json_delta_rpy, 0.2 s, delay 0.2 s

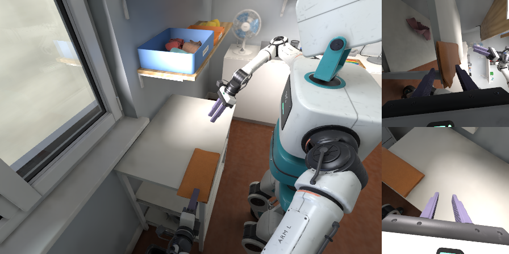R 432 -216 900, 43 24 -87, 48 -88 0, 40. L 387 200 786, 10 -95 -31, 1 -31 95, 62. Base. Camera 254 578 1545, 27 -70 -66, -94 -34 -2

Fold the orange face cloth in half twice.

{"left": {"grip": 0.00}}
